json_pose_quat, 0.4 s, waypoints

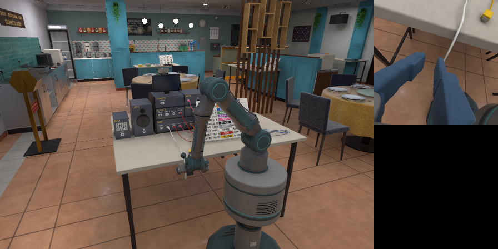R 141 389 768, 76 11 -64, 13 -99 -1, 22. Base. Camera -1010 593 1511, 92 -18 -36, -19 -98 -1
{"arm": {"position": [0.141, 0.389, 0.768], "rotation": [0.033, -0.904, -0.055, -0.423], "gripper": 0.022}, "base": [0.000, 0.000, 0.000]}

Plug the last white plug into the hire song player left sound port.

{"arm": {"position": [0.150, 0.358, 0.741], "rotation": [0.030, -0.904, -0.065, -0.422]}}
